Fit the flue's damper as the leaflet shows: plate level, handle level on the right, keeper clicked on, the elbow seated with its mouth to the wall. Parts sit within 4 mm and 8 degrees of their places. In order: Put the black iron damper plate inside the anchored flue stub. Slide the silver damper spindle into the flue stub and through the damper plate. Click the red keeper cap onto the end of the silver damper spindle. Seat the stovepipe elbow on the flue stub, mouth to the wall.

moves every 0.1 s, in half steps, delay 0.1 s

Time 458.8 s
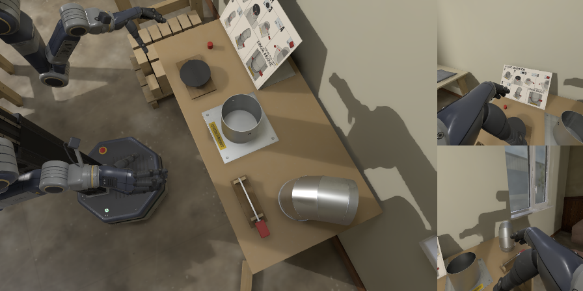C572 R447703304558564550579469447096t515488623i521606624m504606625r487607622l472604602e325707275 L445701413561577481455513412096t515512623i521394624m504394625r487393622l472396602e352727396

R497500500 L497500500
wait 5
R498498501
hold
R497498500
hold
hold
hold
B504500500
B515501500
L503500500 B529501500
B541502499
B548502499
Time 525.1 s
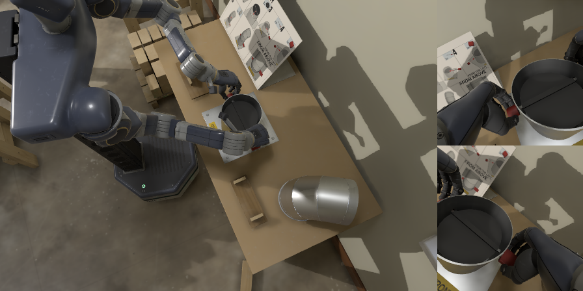C572 R528766345494600506585502553031t515523624i520570626m505568625r488566621l473566609e445745351 L508767390510597477408500461019t517470624i522436626m504436625r488443622l472441609e446731462

Rt501508498i500495499m500498499r500499500 Lt500493498i500505498m500503499
Rt500499500i500501500m500501500r500501500l500501500 Lt500501500i500499500m500499500r500499500l500499500
Rt500498500i500502500m500502500r500502500l500503500 Lt500502500i499498500m500498500r500497500l500497500
Rt500497500i500503500m500503500r500503500l500504500 Lt499503500i499497500m500497500r500496500l500496500
Rt500496500i500503500m500504500r500504500l500505500 Lt499504500i499496500m500496500r500495500l500495500
Rt500491500i500510500m500510500r500512500l500515500 Lt499512500i500489500m500488501r500488500l498483500
Rt500493500i500507500m500508500r500511500 Lt499511500m500490501r500483500l499484500
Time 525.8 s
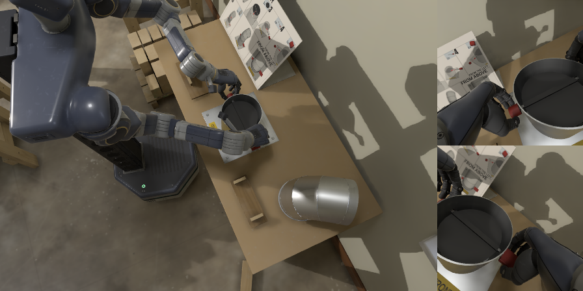C572 R527766345494600506585502552040t515519624i520575626m505573625r488571622l473571610e445745351 L508766391510597478408500460028t517475624i520431626m504431625r488438622l472435609e446731462

Ri501504500m499505500r500508500 Lt499507500m500494500l501488500
Rt500499500
hold
hold
hold
R497492500 L495498506e503494508
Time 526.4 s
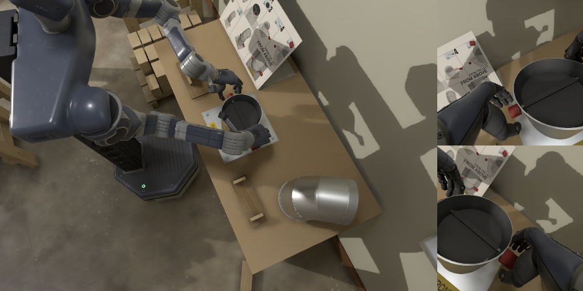C572 R528766345494600506585502552053t515513624i521581626m504580625r488581622l473583609e445745351 L508767391510597478408500460046t515484624i521423626m504423625r488422622l472420609e446731462

R499484498 L492494513e498494514
R500472500 L490488520
R501460502t500499500i500501500m500502500r500502500l500501500 L489482525t500502500i500498499m500498500r500499500l500498500
R509450509503502500500 L494472529497502500500
R516442523506506501500t500496500i500504500m500504500r500504500l500504500 L504460527494506499500t500503500i500497500m500497500r500497500l500497500
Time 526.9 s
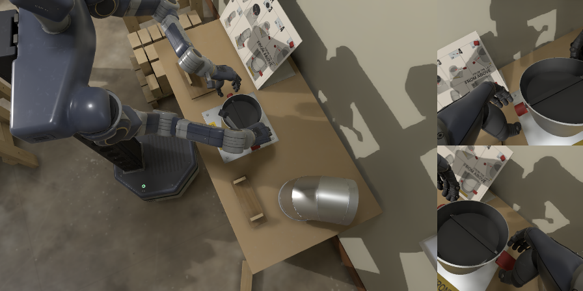C572 R528759345494600506585502552053t515513624i521581626m504581625r487582622l472584609e450742353 L506764396510597478408500460047t515485624i521422625m504422625r487421622l472419609e443730467

R525440541508506501500t500495500i500505500m500505500r500505500 L517446517489508498500t500510500i500490500m500490500r500490500l501493500
R533442553511508502500t500496500i500503499m500503500r500503500l500503500 L529434509486508498500t500504500i500496500m500496500r500496500l500497500e512474521
R538442564511510502500t500492500i500507499m500508500r500507500l501504499 L538424502485510496500t500510500i500491500m500490500r500491499l500493498e524466517
R540442570513512501500t500496500i500504500m500504500r500504500l501502500 L544422496483512497500t500503500i500497500m500497500r500497499l500496499e527468510
R541442571514512502500t500490500i500510500m500510500r500510500l500509497 L540430494483510497500t500511500i500489500m500489500r500489500l500489497e525472507
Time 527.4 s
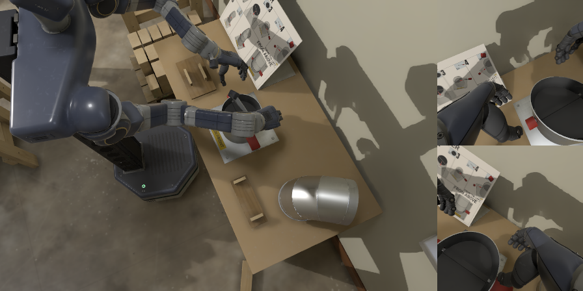C572 R537743359493599516589499545069t515505624i521588625m504589625r487589622l473590609e459733362 L513747399510593466405498468067t515494625i521412626m504412625r487412622l472411609e446723473

R541442571514512502500t500497500i500503500m500503500r500503500l499504499 L533442494486508498500t500516499i500484499m500484500r500483500l500487494
R541442571516512501500t500490500i500509500m500510500r500510500l499508497e524450537 L521458495490506497500t500516499i500485499m500484500r500487500l500491496
R540442570514512500500t500496500i500504500m500504500r500504500l500504498 L513472498r500492500l499493496
R534450562513510501500t501490499i500508500m500511500r500511500l500509496 L506486498497502500500r500497500l499495497
R526458550510508500500t501493498i500507499
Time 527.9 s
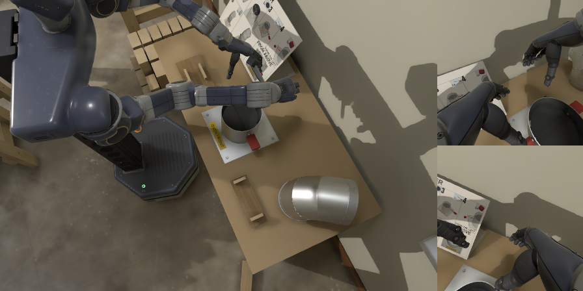C572 R549727379493595529594496535089t515495625i521599625m504599625r487599622l473597606e466720371 L521734397509590457403497474096t515512623i521396625m504394625r487395622l472398603e450719473

R518468536507506500500 L497498500r500499500l500499500
R512480523504504499500
R504490509 Ll501500500
R500496500 Ll500499500
Rt501500501
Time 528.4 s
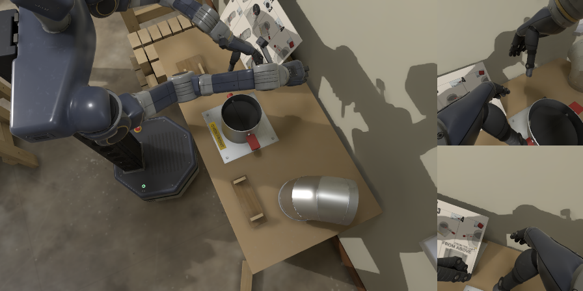C572 R553722387494594534595495531096t516488623i521605624m504606625r487606622l472602603e468716373 L521734397508589456403496475096t515512623i521396625m504394625r487393622l472396603e450719473

hold
Rt499500500 L499500498
hold
L499500498
R498500497 L500500497
hold
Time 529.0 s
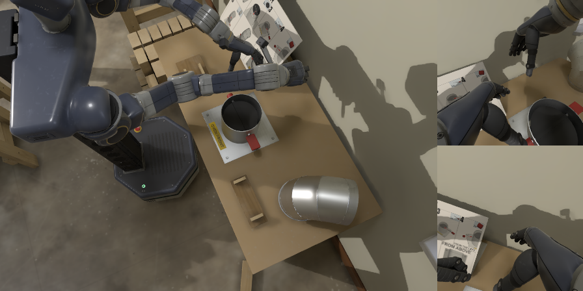C572 R553722387494594534595495531096t515488623i521605624m504606625r487606622l472603603e468716372 L521734397508589456403496475096t515512623i521396625m504394625r487393622l472397603e450719473

hold
hold
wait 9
B500498501
B500492502
L498500497 B499484504
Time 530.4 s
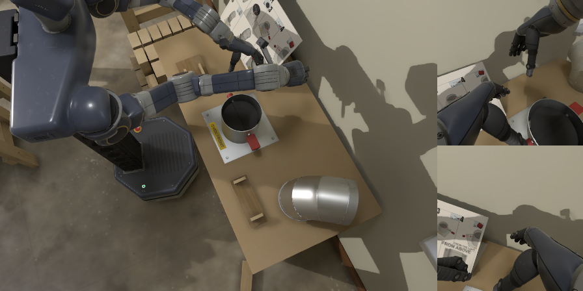C572 R553722387494594534595495531096t515488623i521605624m504606625r487606622l472603603e468716371 L521734397508589456403496474096t515512623i521396625m504394625r487393622l472397603e450719472

B498475506
R497500490503502500500 B498467508
B498460510
R499498496500500500500 B498454512
R500498500 B498448514
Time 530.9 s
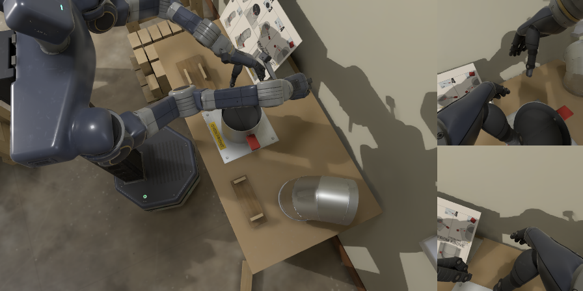C572 R555722374493594535594495533096t515488623i521605624m504606625r487606622l472603603e470716359 L522734383510589456404496472096t515512623i521396625m504394625r487393622l472397603e449719459

B497443515
B497438516
B497435517
B497433517
B497431517
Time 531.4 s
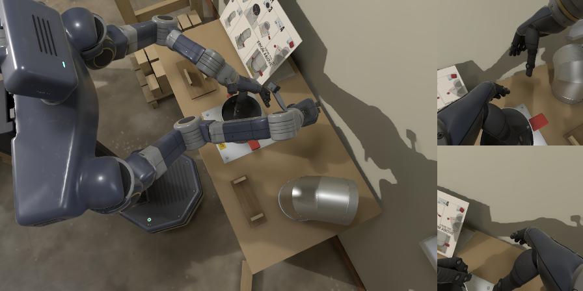C572 R560722348491594534592495539096t515488623i521605624m504606625r487606622l472603603e476716326 L527734355513589457406496465096t515512623i521396625m504394625r487393622l472397603e449719424

B497430518
B497431518
B497433518
B497436517
B497439516
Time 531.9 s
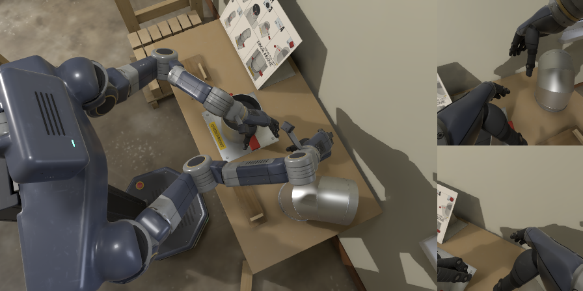C572 R567722322489594533589495546096t515488623i521605624m504606625r487606622l472603603e485716294 L533735327515590458409496459096t515512623i521396625m504394625r487393622l472397603e451719390

B497443515
B498448513
B498454512
B498461510
B498468508
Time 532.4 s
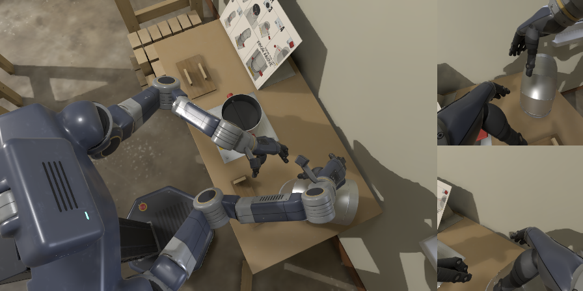C572 R573722303487594533587495550096t515488623i521605624m504606625r487606622l472603603e493716272 L540735306517590459411496454096t515512623i521396625m504394625r487393622l472397603e454719366

L495498503 B499475506
B499483505
B499492502
hold
hold
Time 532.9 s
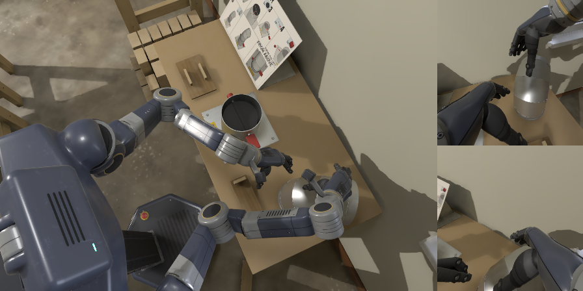C572 R575722298487594532586495551096t515488623i521605624m504606625r487606622l472603603e495716265 L541734301518590459412496453096t515512623i521396625m504394625r487393622l472397603e455719359

hold
hold
hold
hold
hold
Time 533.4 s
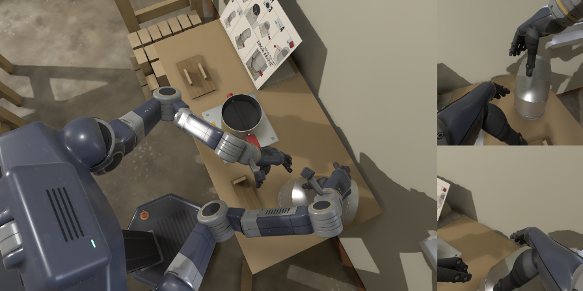C572 R575722298487594532586495551096t515488623i521605624m504606625r487606622l472603603e495716265 L541734301518589459412496453096t515512623i521396625m504394625r487393622l472397603e455719359

hold
hold
hold
hold
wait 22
R501498487502502499500 L503502508498500501500
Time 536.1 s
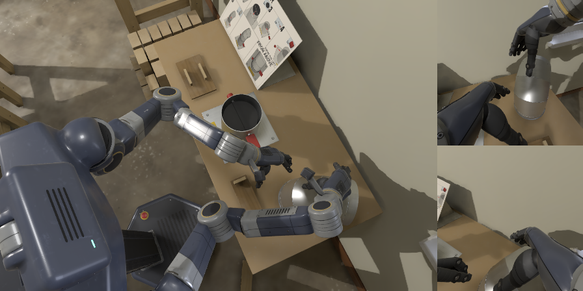C572 R575722299487594532586495551096t515488623i521605624m504606625r487606622l472603603e495716265 L541734301518589459412496453096t515512623i521396625m504394625r487393622l472397603e455719359

R502498472504506499500 L511508519495500503500
R506502454507512500500 L522516531493504507500
R511504436512518499500 L533524540489506508500
R514508416514522500500 L545534546483508507500
R514514406514522500500 L552544546482512506500
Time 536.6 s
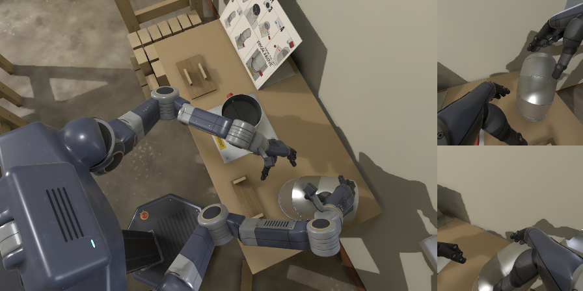C572 R577722287491591540591491541096t515488623i521605624m504606625r487606622l472603603e495719263 L547739309511587452411488457096t515512623i521396625m504394625r487393622l472397603e453719360

R512526403516522501500e500522480 L555550539481512501500
R511536406514522502500 L552554532480512497500
R508548411513522505500 L546558524481512491500
R504558419515518507500 L539558517484512487500e513516476
R500570434515514507500 L530558511487510485500e510518476
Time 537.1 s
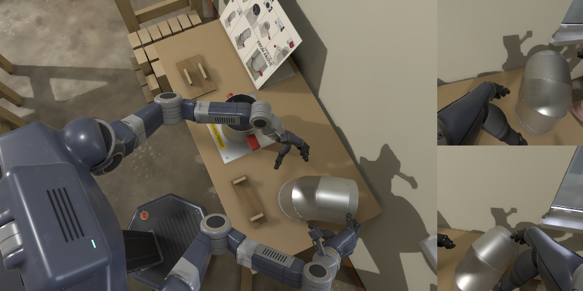C572 R581734261499584555598490518096t515488623i521605624m504606625r487606622l472603603e494728255 L562755318506575435405484473096t515512623i521396625m504394625r487393622l472397603e456723355

R496580446516512508500 L523558508488508484500
R494588460516510508500 L515560504488506484500
R493594476517508510500e482522481 L509556506490502483500
R490596493517504510500e481518487 L503548505493500483500
R486594505519502509500e481518487 L502540503495500486500
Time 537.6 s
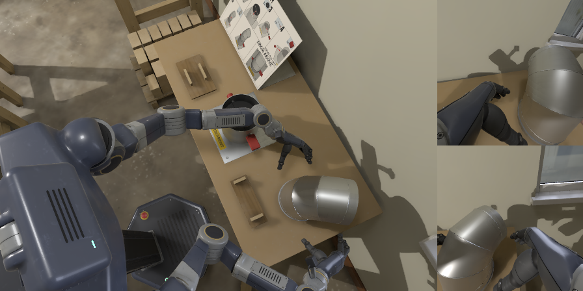C572 R580758252497574567600496509096t515488623i521605624m504606625r487606622l472603603e489735249 L567770320513567427402496478096t515512623i521396625m504394625r487393622l472397603e457729347

R485582513517500507500e484516487 L500528503496500491500
R487566516515500504500e489510491 L498518501497498495500
R490546514511500502500
R493528510507500503500
R495512506
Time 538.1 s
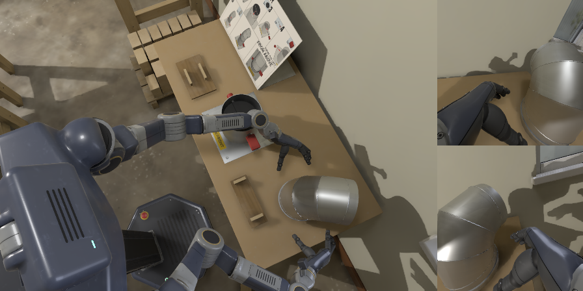C572 R577774256494564576600500509096t515488623i521605624m504606625r487606622l472603603e485738246 L568775321517564425403500478096t515512623i521396625m504394625r487393622l472397603e457731344

R498502501
R499498498500502500500
hold
hold
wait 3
R498498501 L496496498
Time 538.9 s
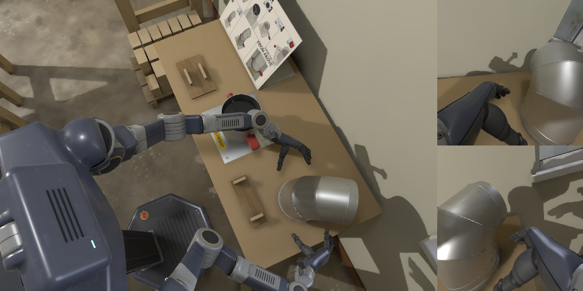C572 R577775256494564576600500508096t515488623i521605624m504606625r487606622l472603603e485738247 L568775321517564425403500478096t515512623i521396625m504394625r487393622l472397603e457731344

hold
hold
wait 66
R496502505 L498500494
R495504511 L499502488
R495508521500498500500 L501504477500500497500
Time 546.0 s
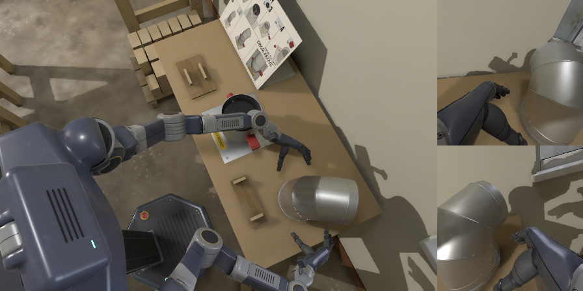C572 R577775258494564576600500508096t515488623i521605624m504606625r487606622l472603603e484739247 L568775320517564425403499478096t515512623i521396625m504394625r487393622l472397603e456732344

R494512529 L501506467
R491516536 L502512462
R492518540 L503516459
R492518540 L502516462
R492514537 L501516467
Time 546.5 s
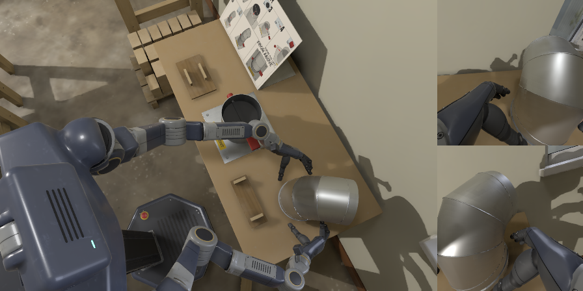C572 R575780268493564576600500508096t515488623i521605624m504606625r487606622l472603603e480739248 L569779310517564425403501478096t515512623i521396625m504394625r487393622l472397603e457734339

R493510532 L501514470
R493506525502498499500e497494510 L501512474
R494502519 L500508480
R494500516500500500500 L500504486
R495500513 L498502487i501499500
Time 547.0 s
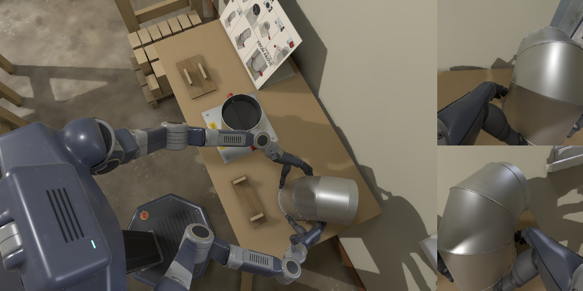C572 R574782274494564577600500508096t514487622i520608623m504606625r487606622l472603603e478738250 L570782304518564426403501477096t515513623i520394624m504394625r487393622l472397603e458735337

R497500512 L498500487
Rt502502501i501497501 Lt501498501
Rt503503501i501496502 Li502503501
Ri502495502 Lt502496502i502504502
Rt504504502 Li503505502
Rt504505502 Lt503495502
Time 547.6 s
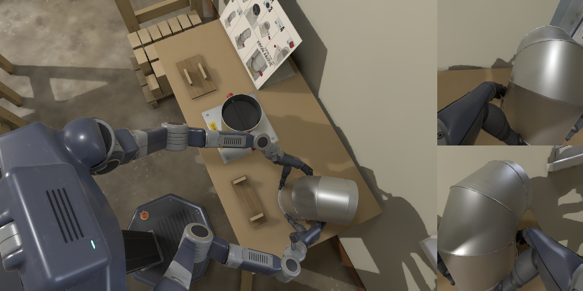C572 R575782275494564576600500508096t513485622i520608623m504606625r487606622l472603603e478738250 L570782304518564426403501477096t514515622i520391623m504394625r487393622l472397603e459735336

R495492506i502494502 L497492492i503506502
R495486506t505506502 L497484492t503494502
R496474508t505507502 L497474492i502507503
R496462508i503494502 L497462492t504493503e500490517
R496450508 L495450493
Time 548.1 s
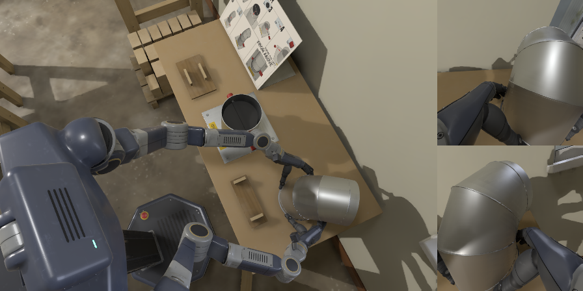C572 R574778275494564576600500508096t514485622i520607623m504606625r487606622l472603603e477738251 L570778304518565426403500477096t513514622i520391623m504394625r487393622l472397603e458734339

R494442509t505508503i503493503 L494442495t505493503i503508503
R490438514502496499500t505509503 L490440500t505492503i503509503
R488438521502494499500e501486519 L485438506499498498500t506492503
R483438534502492499500t505509502i503492503e499484523 L476438515499496498500i503509503
R477438543502490499500e493486522 L467440523500494500500t506491503i503510503
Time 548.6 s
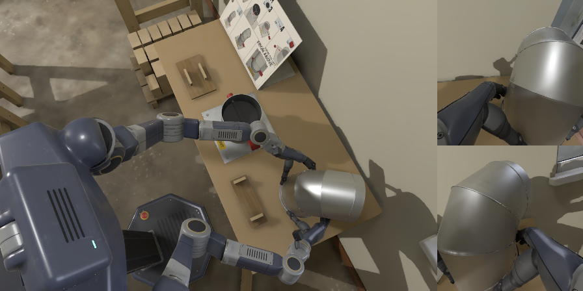C572 R573765277492564576599500510096t515486622i521607624m504606625r487606622l472603603e477736254 L568765306519565426403501475096t514514622i521392623m504394625r487393622l472397603e455733344

R469440554502488499500t505508502i503491503e488486521 L460442533500492500500i502510503
R465442562502488499500t505507502e486484522 L455444540499490498500t506490503
R462442567502486499500t504505501 L451446545497490500500i502510503
R461444569502484499500 L448446547498490501500t507489504i502511504e454504518
R459446571502484499500i503491503 L446448548500488500500e453504516
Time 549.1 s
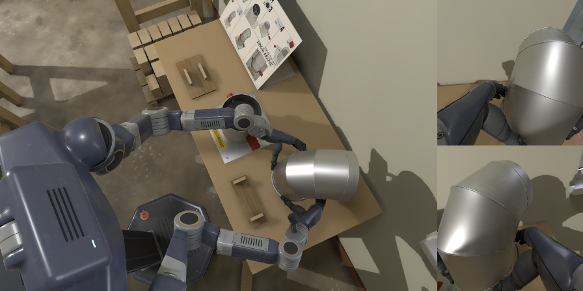C572 R565751290484564575598500520096t515487622i521607624m504606625r487606622l472603603e473733259 L557750319527564428406501465096t514514622i521392623m504394625r487393622l472397603e443735350

R458450572502484499500 L446454548499488498500t507489504e454506511
R457454575502484499500i503490503 L446460551497488500500i502512504
R456460576502484499500t505504501 L444464552498488501500t507488504i502512504
R454468577502484499500i503490503 L444470552500488500500i501512503
R452474581502482499500i502490503e481482518 L443478555500486500500t507487504i501513503
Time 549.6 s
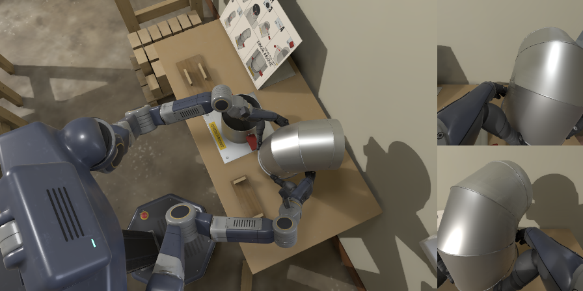C572 R553740311473565572594501534096t515487622i521607624m504606625r487606622l472603603e468728265 L541739338537564433412501452096t514514622i521393624m504394625r487393622l472397603e426737351

R450480582502482499500e483480517 L442484556500486500500
R450486582502482499500i502489503e483484514 L440490557500486500500t508486504
R449490583502482499500e485486513 L442492556499486498500
R449492583503482498500e488486514 L442496556499486498500t508486504i502514504
R448492586503482498500i503489503 L442496556500486500500t508485504i502515504
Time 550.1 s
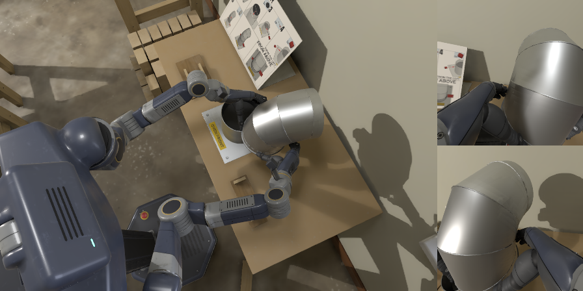C572 R541738331463565567588500548096t515487622i521606624m504606625r487606622l472603603e464724269 L525738357547564439420501439096t515514622i521394624m504394625r487393622l472397603e415741346

R447494584502482499500i503488503 L443496555498486501500e469504488
R448494582502482499500i503488503 L447496553500486500500e471500491
R450494575502484499500i503486504 L449498549500486500500t507485504
R456492566503486500500i503485504 L459498539500488500500t507484504
R463494551502488499500 L469498529500492500500
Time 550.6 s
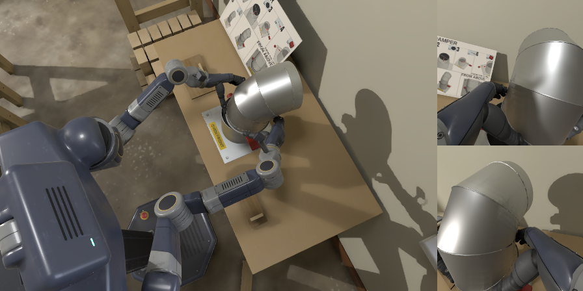C572 R530738351454565561580501560096t515487622i521606624m504606625r487606622l472603603e464720272 L511738374555564447430501429096t515514622i521395624m504394625r487393622l472397603e407742342

R471494538502490499500t504505501 L480496517500496500500
R477494526 L487496506499496498500t508483504i501514503
R480494514 L496496498
hold
L503496488500502500500t508482505
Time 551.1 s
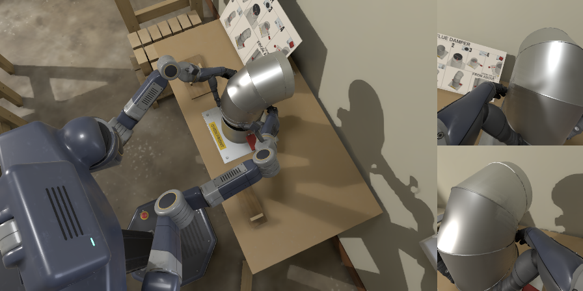C572 R527737356452565559578501562096t515487622i521606624m504606625r487606622l472603603e464718273 L507738379557564448432500426096t515514622i521395624m504394625r487393622l472397603e406742341

Ri504486504 L503496488
Rt503505501
Lt508482505
R488494504502496499500 Lt508482505
Lt509481505
Ri503486503 Li502514504
hold
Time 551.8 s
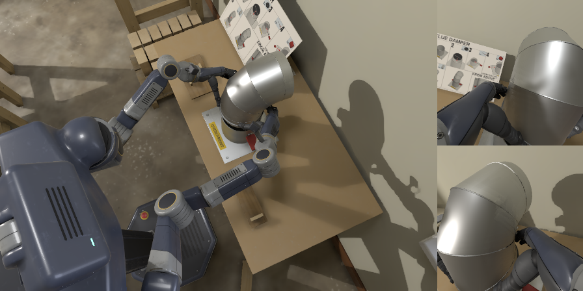C572 R527737356452565559578501562096t515488622i521605624m504606625r487606622l472603603e464718273 L507738379556564448432500427096t514513622i521395624m504394625r487393622l472397603e406742341

hold
Lt509482504
Lt509483504
hold
hold
